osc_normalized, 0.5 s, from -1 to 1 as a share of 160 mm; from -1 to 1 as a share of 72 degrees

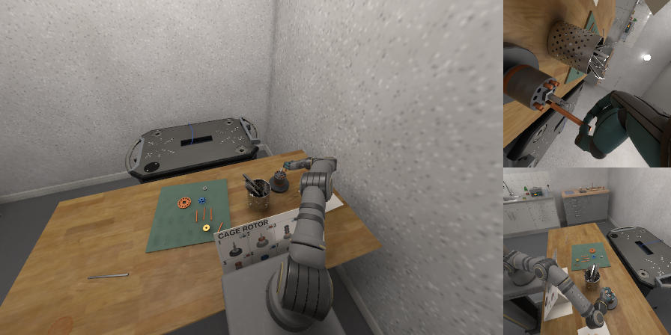R 594 -246 188, 90 13 -42, -13 99 3, 0, tips 15 30 90, 16 45 92, 6 37 53. Base. Camera 18 133 818, 67 -21 -71, -30 -95 0

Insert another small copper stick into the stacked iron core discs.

[-0.002, 0.000, -0.007, 0.000, 0.000, 0.000, 1.00, 0.000, 0.000, 0.000, 0.000, 0.000, 0.000, 0.000, 0.000, 0.000, 0.000, 0.000, 0.000]
